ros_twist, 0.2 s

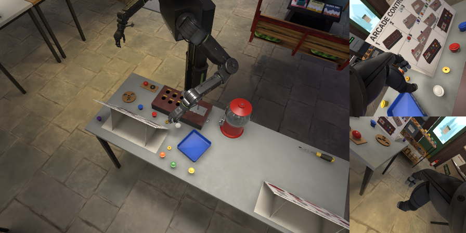R 396 -298 953, 0 0 -100, 76 65 0, 50, tips 13 8 104, 20 71 106, 5 71 105, -8 34 56, -18 33 50. L 271 492 959, 1 0 -100, -99 -13 -1, 42, tips 13 -12 104, 20 -67 106, 5 -66 105, -8 -33 55, -18 -33 50. Base. Camera 537 1140 2090, -20 -50 -84, -93 37 0

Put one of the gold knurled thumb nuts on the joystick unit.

right_twist: {linear: {x: 0.002, y: 0.002, z: 0.000}, angular: {x: 0.00, y: 0.00, z: 0.00}}
right_gripper: {position: 0.050}
right_thumb: {thumb_x: 0.000, thumb_y: 0.000, thumb_z: 0.000}
right_index: {index_x: 0.000, index_y: 0.000, index_z: 0.000}
right_middle: {middle_x: 0.000, middle_y: 0.000, middle_z: 0.000}
right_ring: {ring_x: 0.000, ring_y: 0.000, ring_z: 0.000}
right_little: {little_x: 0.000, little_y: 0.000, little_z: 0.000}
left_twist: {linear: {x: 0.147, y: 0.177, z: -0.056}, angular: {x: 0.02, y: -0.01, z: 0.42}}
left_gripper: {position: 0.042}
left_thumb: {thumb_x: 0.000, thumb_y: 0.000, thumb_z: 0.000}
left_index: {index_x: 0.000, index_y: 0.000, index_z: 0.000}
left_middle: {middle_x: 0.000, middle_y: 0.000, middle_z: 0.000}
left_ring: {ring_x: 0.000, ring_y: 0.000, ring_z: 0.000}
left_little: {little_x: 0.000, little_y: 0.000, little_z: 0.000}
cmd_vel: {linear: {x: 0.000, y: 0.000}, angular: {z: 0.00}}
